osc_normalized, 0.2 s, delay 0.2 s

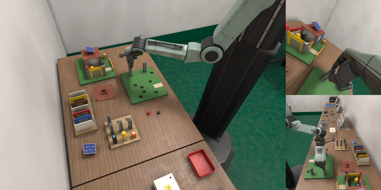R 235 -540 907, -1 -4 -100, -55 -83 4, 3, tips 20 41 148, 21 74 150, 8 54 76, -14 52 68. Base. Camera 914 95 1675, -52 -41 -75, -63 78 1

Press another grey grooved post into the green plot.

[0.000, 0.000, -0.007, 0.000, 0.000, 0.000, 1.00, 0.000, 0.000, 0.000, 0.000, 0.000, 0.000, 0.000, 0.000, 0.000, 0.000, 0.000, 0.000, 0.000, 0.000, 0.000]
